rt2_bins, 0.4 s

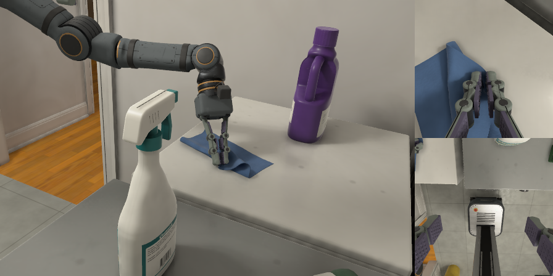R 605 34 360, 0 0 -100, 0 -100 0, 106. L 716 284 22, 40 -42 -82, -73 -68 -1, 7. Camera 988 -410 432, -36 82 -44, 90 43 7

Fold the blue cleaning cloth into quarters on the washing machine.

0 128 128 128 128 128 128 0 132 132 127 127 129 129 251
